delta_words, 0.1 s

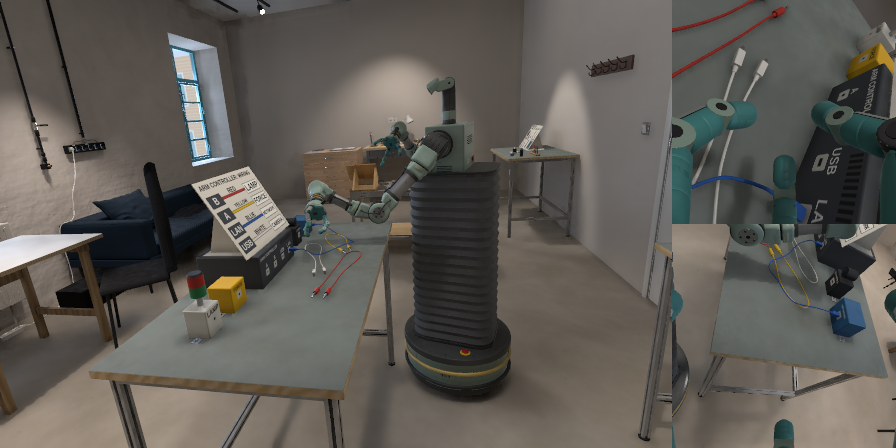R 250 206 2070, -44 49 -75, -87 -1 50, 142, tips 0 -82 147, 71 41 147, -71 41 147. L -131 416 1448, -12 50 -86, -33 -83 -45, 45, tips 0 31 147, 26 -15 146, -27 -15 147. Base. Camera 546, -2 27 96, 100 9 0

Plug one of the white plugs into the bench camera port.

R right 0 L left 3 down 28 near 70 tipaway 4 ccw 13 tipleft 8 close 1t500500500i500500500m500500500 B500500500
